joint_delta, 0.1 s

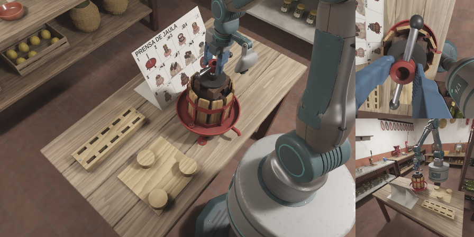R joints 26 13 124 0 42 -104, 406 -184 329, 0 0 -100, -98 20 0, 41. Torso joints 255. Base. Camera 98 430 1029, 35 -43 -83, -79 -62 -1

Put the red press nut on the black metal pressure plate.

R498498504506495592490 B500500500
